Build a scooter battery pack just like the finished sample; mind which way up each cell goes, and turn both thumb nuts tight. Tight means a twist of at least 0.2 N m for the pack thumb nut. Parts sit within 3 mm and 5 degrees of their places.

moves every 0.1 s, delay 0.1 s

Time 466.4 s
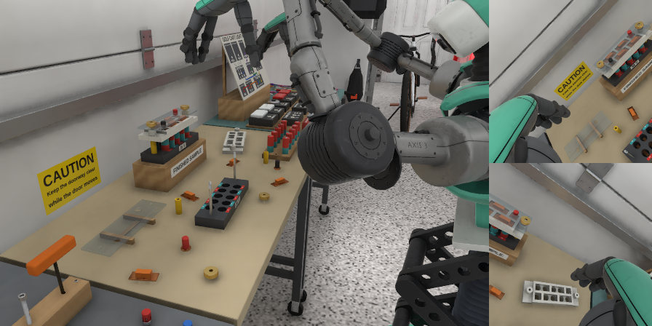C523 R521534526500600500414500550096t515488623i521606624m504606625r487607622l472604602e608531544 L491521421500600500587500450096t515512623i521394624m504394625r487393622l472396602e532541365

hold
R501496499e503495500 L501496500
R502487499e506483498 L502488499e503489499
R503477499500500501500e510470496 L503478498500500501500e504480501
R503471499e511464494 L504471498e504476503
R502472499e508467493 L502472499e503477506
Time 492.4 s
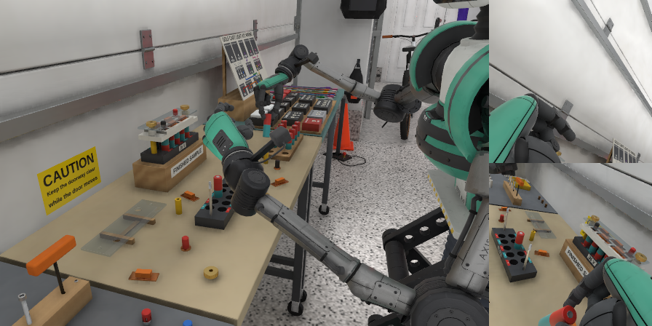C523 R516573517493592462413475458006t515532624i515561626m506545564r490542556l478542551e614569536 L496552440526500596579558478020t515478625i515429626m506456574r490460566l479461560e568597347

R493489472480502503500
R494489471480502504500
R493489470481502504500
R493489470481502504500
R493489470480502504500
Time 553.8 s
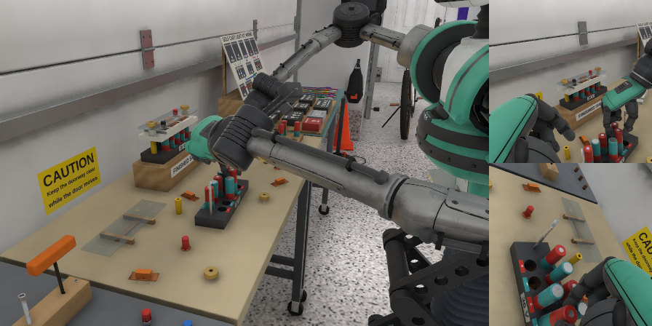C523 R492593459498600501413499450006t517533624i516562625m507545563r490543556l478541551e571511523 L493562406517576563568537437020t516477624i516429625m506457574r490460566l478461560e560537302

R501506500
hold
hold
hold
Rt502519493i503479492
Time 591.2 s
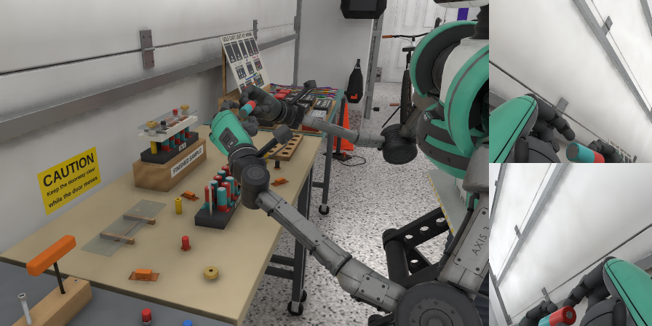C523 R503553464474500403421443521007t515531624i516560625m507545563r490543556l478542551e613593511 L499553449527497596579557479020t515477624i516428625m506457574r490460566l479461560e561592341

Rt505527489 Li500505500
Lt500497501i500505500
Li500505500
Lt500497500i500505500
Lt500495500i501505500
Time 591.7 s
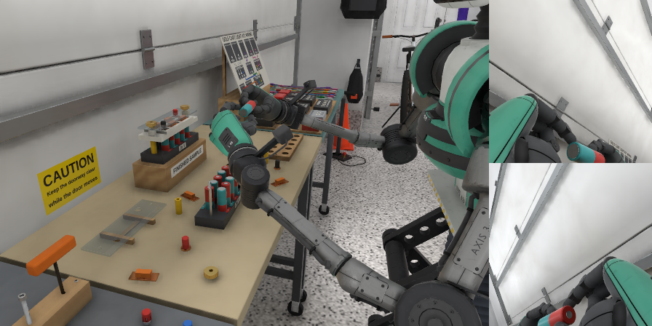C523 R503553464474500403421443521007t517531624i516560625m507545563r490543556l478542551e613593511 L499553449527497596579557479012t515473625i515435626m506457574r490460566l479461560e561592341

Lt500495500i501505500
Lt500500499i500502500
Lt501490497i502512496m500500499r500499499l500499499
Rt502527489 Lt502479492i504522491m500500497r500500497l500500497
Rt501514496i502486495 Lt503471488i505529486l501500497
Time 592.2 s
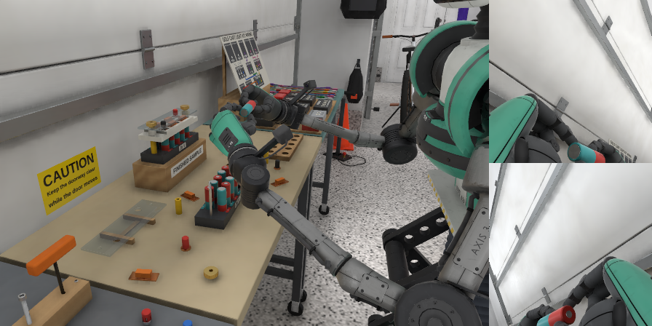C523 R503553464474500403421443521007t517531624i516560625m507545563r490543556l478542551e613593511 L499553449527497596579557479007t515470624i516439626m506457574r490460565l479461559e561592341

R500500501t501500500i500499500 Li504527487m500500497r500500497l501500497
R500500502t501499500i500501500 L500500499t503472489i503528487m500500497r500500497l501499497
R501500503t500499500i500502500 L500500498m500500497
R503499509t500499500i500502500 L499500495499500500500t503475491i504525489m500500497r500500497l500500498
R505499519t500498500i500502500 L497500491497500501500t502483495i502517494m500500497r500499497l500500498
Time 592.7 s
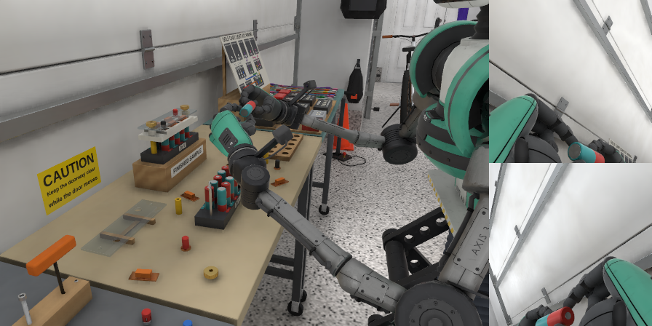C523 R503553465474500403421443521011t517528624i516563626m507545563r490543556l478542551e613593511 L499554449527497596579557479006t515469624i516440625m506457569r490460561l479460555e561592341

R507500525504500499500t499495500i499506500m500498503r500500503l500499503 L497501493492501503500t502487497i502512496m500500497l500500498
R509502525511501496500t498496500m500499504r500499504 L498502500487501505500m500500497r500499498l500499498
R509502522516502494500t498498500m500498507r500498507l501498506 L499503507483501507500t502487496m500500497r500499498
R509502519519502493500m500500507l500499504e514465542 L499503509481502507500l500499499
R508502516519502493500r500500504l500500503 L499503509481502507500t502485495i502515495m500499498r500499499l500499499
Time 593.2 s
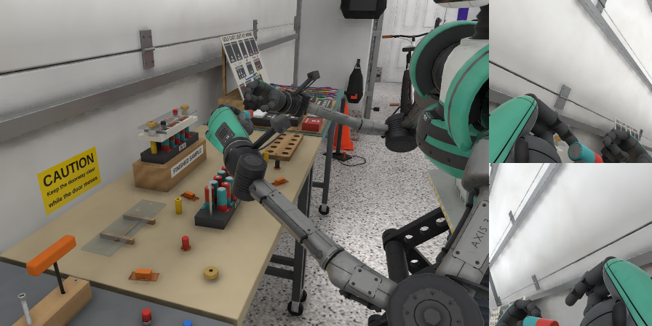C523 R507554477473520406417445512017t516524624i515569626m507543570r490541562l478540556e619584524 L498556449528521594574557465007t515469624i516439625m507457564r490459557l478459552e551580331

R508502515519502493500m500500504r500500502l500500502 L499503508481501507500t502482494i502517493r499499499e468450482
R508501515519502493500m500500502r500500502 L499503509481501508500t502484495i502515494m500499499l500499499e470448487
R508501515520501493500m500500502 L499503508480501508500t502483495i502517494r500499499e472449492
R508502514520501493500r500500502l501500501 L499504509480502507500t502484495i502515495r500499499e476455499
R508503514519502493500 L499504509480502507500t502487496i502513496
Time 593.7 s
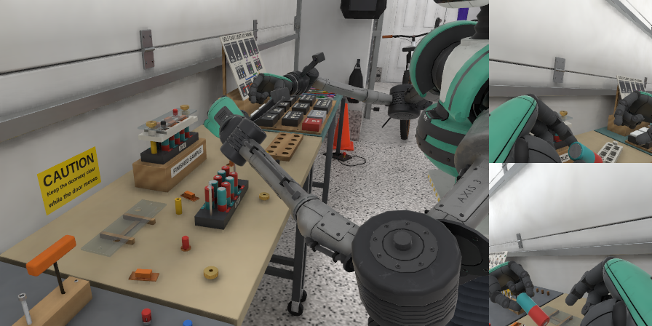C523 R511556484474550417412453499017t515524624i515569626m507543574r490541565l478540558e624568537 L497559452526551582566552446007t515469624i515439625m507455563r490458556l478458551e540561326

R508502514519502493500 L499503510481501507500
R508503514519502492500l500499501 L500504510481501507500
R508502514519502493500 L500504510481501507500
R507503514519502493500 L500504510480501508500
R507504513519502493500 L500504511480502508500
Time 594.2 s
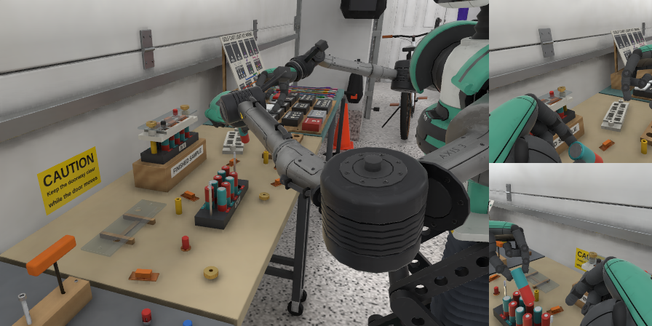C523 R515559492479576439407466489017t515524624i515569626m507543574r490541566l479539560e627550544 L497562457521577560559539430007t516469624i516439625m507455563r490457555l478458550e531545331

R507504514519502493500 L500504511481502508500
R508504514520502493500 L500505511481502507500
R508503513520502492500 L500505511481501507500
R507503512519502492500 L501505512481501507500e488479530
R506504512519502493500 L501505512481501508500
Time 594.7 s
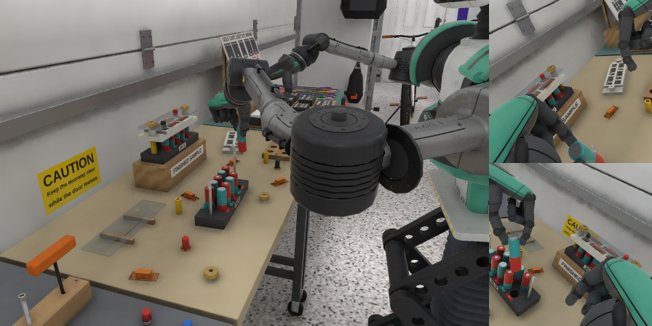C523 R519562500489594468403483484017t515524624i515569626m507543574r490541566l478539560e625543546 L496566461511594531553520418007t516469624i516439625m507455563r490457555l478458550e524537342

R507505512519501493500 L500507512481502508500
R507505512519501493500 L500510512481502507500
R506509510516501494500 L501521509484501506500
R503517506510501496500 L501538505
R502518502505501498500 L501546501497500501500
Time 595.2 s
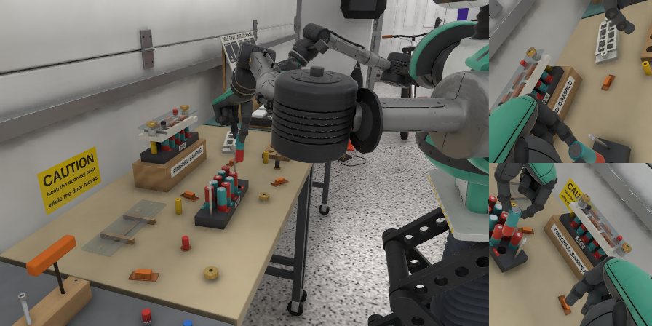C523 R522566507499600498401499484017t515524624i515569626m507543574r490541566l478539560e619545546 L496573465501600501550501414007t516469624i516439625m507455563r490457555l478458550e520529358

R501510500 L501541499t501486496i502515495e500515501
L501525499t501488497i502513496
L500511500
L500502500
R500500500
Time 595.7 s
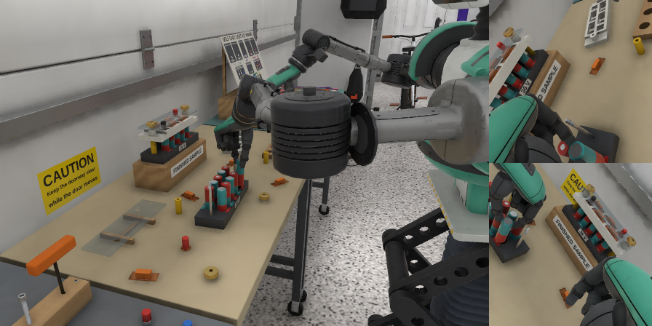C523 R522569507500600500401500485017t515524624i515569626m507543574r490541566l478539560e620546545 L496588465500600500550500414007t516469624i516439625m507455563r490457555l478458550e520535360

hold
Ri500501500
Rt500496501i500506501m499500504
Rt499485502i501516502m498505523
Rt500474501i504526501m497528544
Rt500470499i505528498m500552545
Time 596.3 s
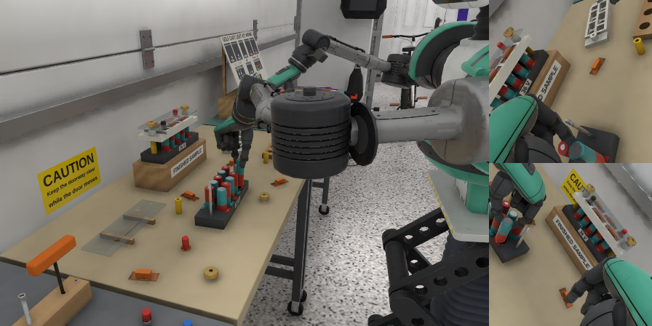C523 R522570507500600500401500485025t515520625i515576627m505543581r490541566l478539560e620546545 L496588465500600500550500414007t516469624i516439625m507455563r490457555l478458550e520535359

Rt500477497i506520497m503552528
Rm501536508
Ri503504499m501518500
hold
R500500500t500503501i501498501m500497500
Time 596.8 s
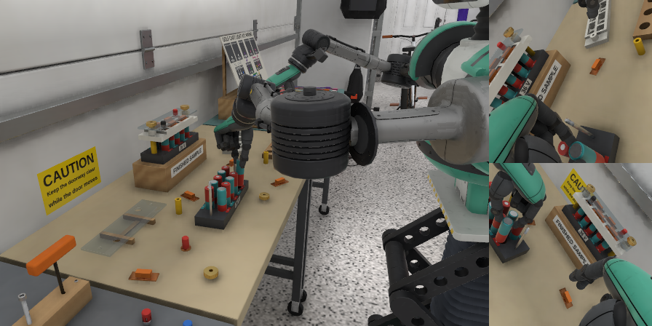C523 R522570507500600500401500485096t515488623i523605625m506604626r490541566l478539560e620546545 L496588465500600500550500414007t516469624i516439625m507455563r490457555l478458550e520535359

R500504502t500508501i500491501m500489500 L498500500501500499500
R499509504500501500500t500511501i500488501m500489500 L496500500502500497500
R497515508500503500500t500512501i500489500m500489500 L495501500502500496500
R496519511500504500500t500511500i500490500m500489500 L496501500502500496500
R495524513500505500500t500511500i500489500m500488500 L496503500
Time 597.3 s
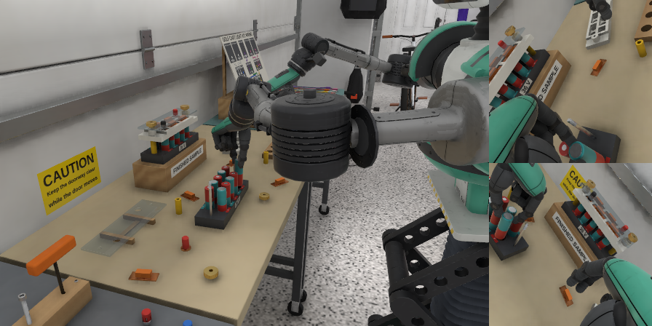C523 R522573509500600500401500486079t515499625i523593626m506593626r490541566l478539560e621546545 L495588465504600502550500414007t516469624i516439625m507455563r490457555l478458550e520536359

R495527514500505500500t500510500i500489500m500488500 L496504500
R495529515500505500500t500510500i500490500m500488500 L497505501
R495528515500505501500t500510500i500489500m500487500 L498505501
R495526513500505501500t500509500i500488500m500487500 L500507500
R496522511501505500500t500510500i500488500m500494500 L501508500
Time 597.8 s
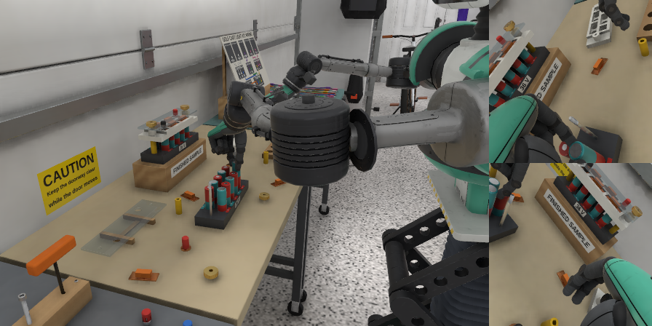C523 R519586516500600500400500494046t515515625i523577626m506574626r490541566l478539560e623547545 L493590466506600503550500414007t516469624i516439625m507455563r490457555l478458550e520538360

R497516508t500510500i500493500m500496500 L501509500
R498511506500502500500t501503499i500497499m500496499 L501509500
R499506503t501512497i499493498m500492497r500500498l500501498
Rt500501500i500499500m500499500r500499500l501500500
Rt501509498i500496499m500498499r500500499l501500499 L500501499t501484495i503516494
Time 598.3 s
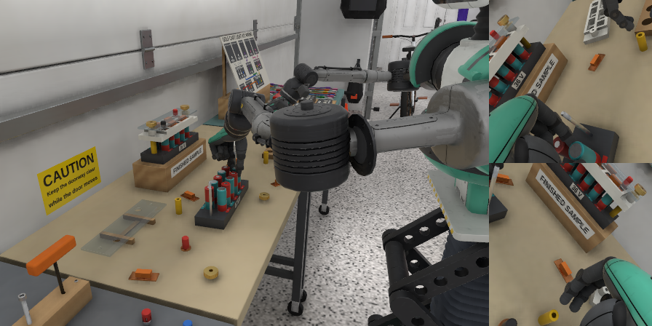C523 R518594520501600500400501500022t515527624i523564625m506563625r490541566l478539559e623549545 L493594466506600503550500414007t516469624i516439625m507455563r490457555l478458550e520540360

Rt500497501i501503501m500504501r500500501l500500501 Lt501481494i503519493
Rt500499501 Lt502478492i504521491
R499500500l500500501 Lt502479493
R498504500 Lt501491497i501509497
R497510499500501500500 L501500500t500501500i498500500
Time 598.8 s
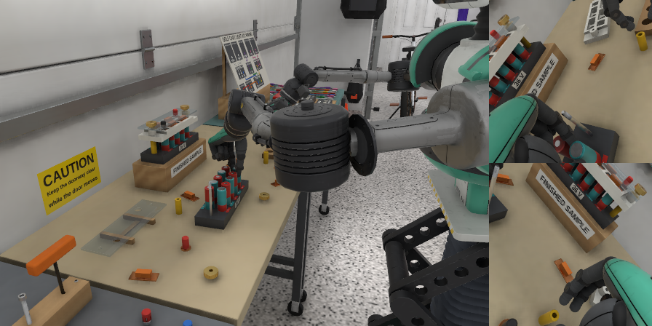C523 R517594520500600500400500500021t515529624i524565626m506565625r490541566l478539559e623549545 L493594465506600503550500414006t516469624i519440625m507455563r490457555l478458550e520540360

R497516499 L501499500t500502500i497499500
R497520499 L500498500t500502500i499498500
R498519500 L500490500t500502500i499498500
R499515500 L500481499t501504500i500495500m500500501
R500509500 L500477485500498501500t500505500i499494500m500500502r500501502l500501501
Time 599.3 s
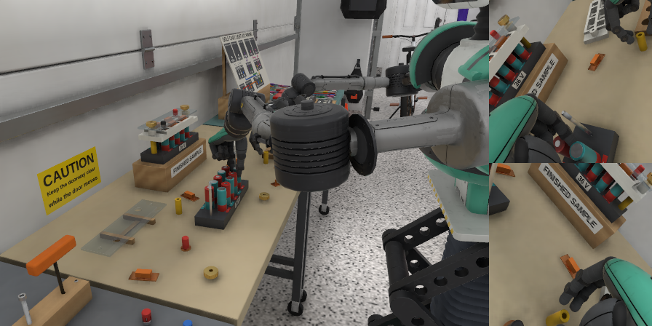C523 R516602519501600500400501501022t515529625i524565626m506565625r490541566l479539560e622553544 L493593465506600503550500414010t515472624i516437626m507455563r490457555l478458550e520539360

L499480466499495501500t500503500m500501507r500502506l501502505e504487469
L498484452499492501500m500500506r500501505l501503505e508488457
L497486446499491500500i500499500m500500504r500501507l501502506e512490454
L497488445499491500500m500500502e516493452
L498487446499492500500m500500502r500501504l500500503e519493454
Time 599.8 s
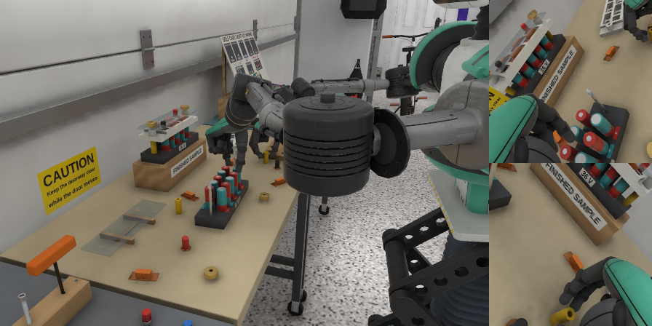C523 R516604519500600500400500501022t515529625i524565626m506565625r490541566l479539560e622554543 L493584449504600503558500419017t515476624i515431626m507456569r490459561l479461556e523534344

L499488446499492501500r500500502e522494456
L498488446499491500500m500500502l500500502e525494457
L498487446499491500500m500500502r500500501
L498486447498491500500
L498487446498492501500m499500502
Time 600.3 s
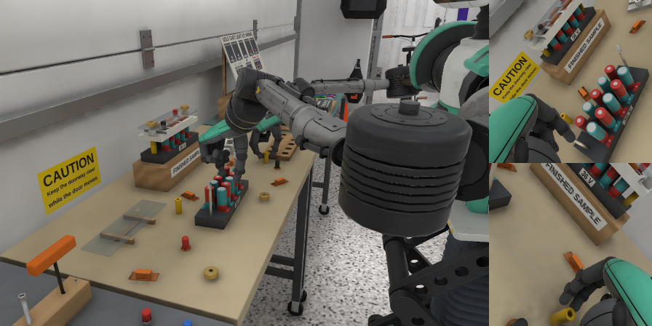C523 R516604519500600500400500501022t515529625i524565626m506565625r490541566l479539560e622554543 L491578422502600503570500428017t515476624i515431626m507456572r490460566l478461560e534531322

L498487446499492501500
L498488446499491500500m500500502
L498488448499491500500
L498490456499493500500m500500501
L499493467499495500500
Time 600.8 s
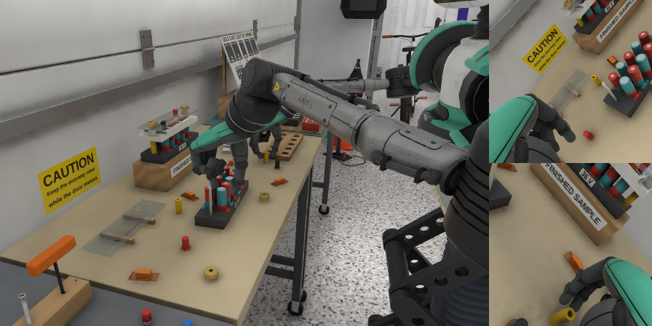C523 R516604519500600500400500501022t515529625i524565626m506565625r490541566l479539560e622554543 L490571396500600501580500439017t515476624i515431626m506456574r490460566l478461560e551530306

L500496481
L500498493499499500500
hold
hold
L500500500
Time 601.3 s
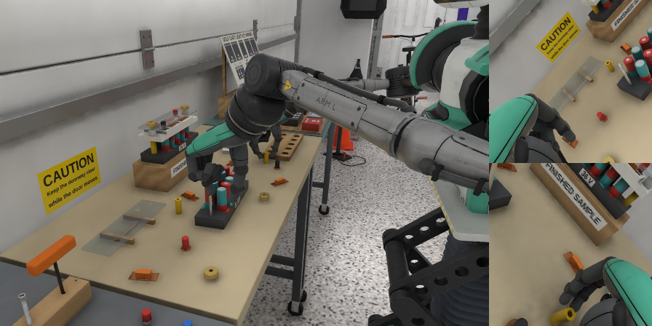C523 R516604519500600500400500501022t515529625i524565626m506565625r490541566l479539560e622554543 L490569387500600500582500443017t515476624i515431626m506457574r490460566l478461560e558530302

Lt500501500i500499500
Lt499507501i501492501m500500508
Lt499519502i502480502m499492528
Lt500527501i505471500m498465546
Lt501529498i505476498m499444541
Lt501520497i504484497m501450522
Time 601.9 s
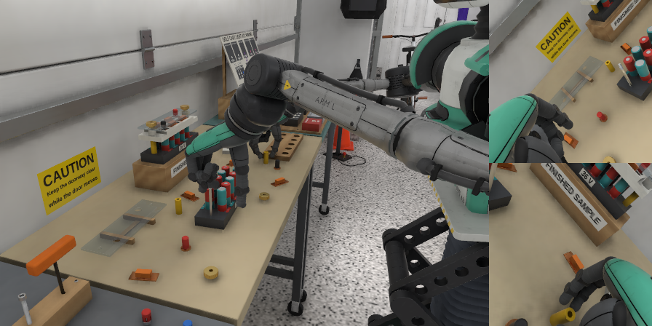C523 R516604519500600500400500501022t515529625i524565626m506565625r490541566l479539560e622554543 L490569387500600500582500443060t515498626i519406627m505439614r490460566l478461560e558530302

Li504492498m502468505
Lm502486500
hold
Rt500506500i500495500m500496501
R500501500i500494500
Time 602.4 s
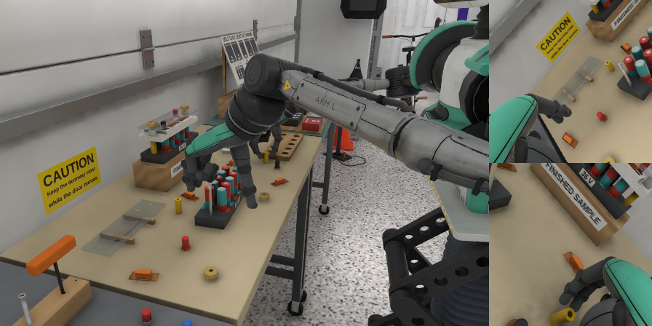C523 R516604519500600500400500501021t515529625i524565626m506565625r490541566l479539560e622554543 L490569387500600500582500443096t516512623i523395624m507394626r490460566l478461560e558530302

Rt500506500i500494500m500495500
Rt500505500i500494500m500494500
Rt500505500i500494500m500494500
Rt500501500m500494500
Rt500504499i499497499m500498499
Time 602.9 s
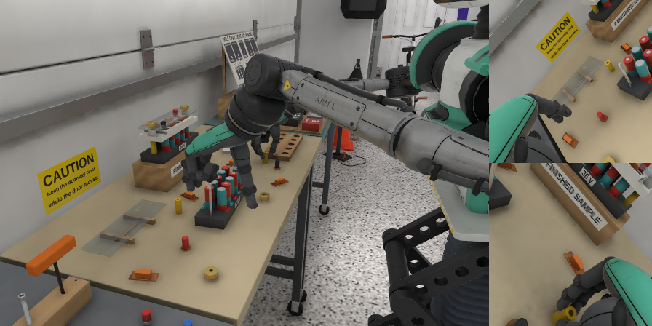C523 R516604519500600500400500501008t515535625i524557626m506558626r490541566l479539560e622554543 L490569387500600500582500443096t516512623i523394624m507394626r490460566l478461560e558530302

Rt501509497i499497498m500497498r500500498l500500498
Rt501515495i499496498m500497497r500500497l501500497
Ri499495498m499495497
R500496499i498493498m499494497r500500497l501501497
R499488497r500500497
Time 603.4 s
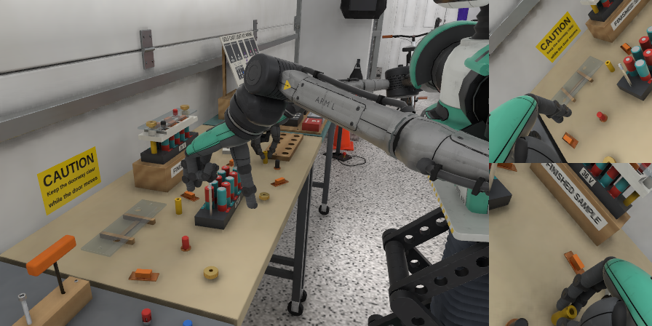C523 R516604519500600500400500501005t515537624i524557626m506558625r490540563l479539557e622554543 L490569387500600500582500443096t516512623i523394624m507394626r490460566l478461560e558530302

R495479491500502501500l500500498
R488474477500504500500r500500497l500500498
R482471464500506500500
R478471456500507500500t502512496r500501497l500501498e457519487
R478471456501507500500
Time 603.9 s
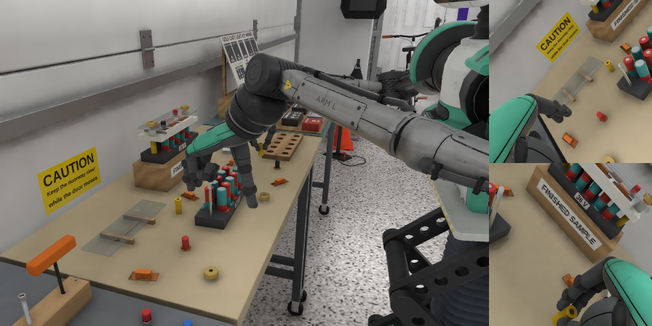C523 R511593509500600500400500507005t515537624i524557626m506558625r490540559l479540554e615558541 L490569387500600500582500443096t516512623i523394624m507394626r490460566l478461560e558530302

R478470456501507500500
R478470456500507500500i499492497r499501498l500501498
R477470456500507500500
R477471456500507500500
R477472456500507500500
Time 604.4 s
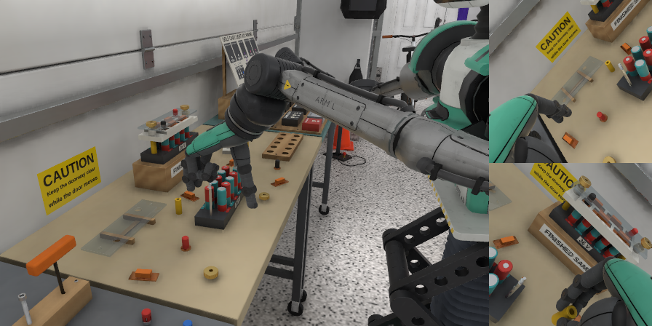C523 R499579487500600500402500519005t515537624i525556626m506558625r490542556l478541551e590563531 L490569387500600500582500443096t516512623i523394624m507394626r490460566l478461560e558530302

R481481462500506500500r500501499
R489499476
R496512490500502500500
R500512499
hold
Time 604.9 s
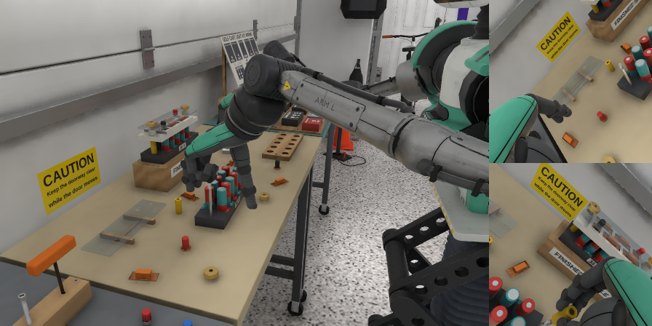C523 R493576474501600500404501526005t515537624i525556626m506558625r490543556l478541551e575563520 L490570386500600500582500443096t516512623i523394624m507394626r490460566l478461560e558530302

R500500500
hold
hold
hold
R502501500500500503500
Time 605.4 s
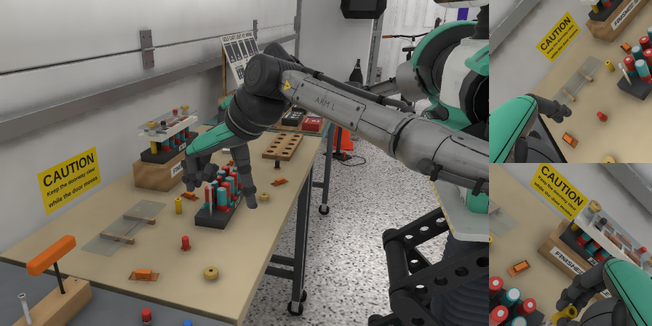C523 R493576474500600500403500526005t515537624i525556626m506558625r490543556l478541551e575563520 L490569386500600500582500443096t516512623i523394624m507394626r490460566l478461560e558530302

R503503499499500505500
R503505498
R502505499
R501506500
R500507500
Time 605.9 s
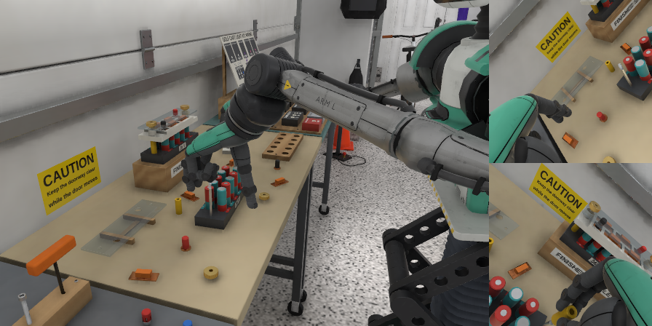C523 R494578474496600499404496526005t515537624i525556626m506558625r490543556l478541551e577565521 L490569387500600500582500443096t516512623i523394624m507394626r490460566l478461560e558530302

R500506500
hold
hold
hold
R500509500
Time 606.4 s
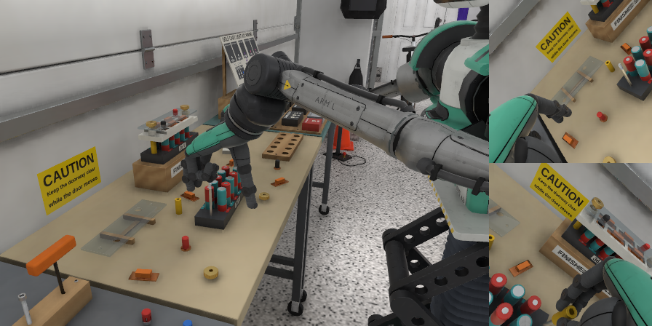C523 R494580474496600499404496526005t515537624i525556626m506558625r490543556l478541551e578566521 L490569387500600500582500443096t516512623i523394624m507394626r490460566l478461560e558530302

R500520500e507504503
R501529500
R501530499
R501528499
R500523499
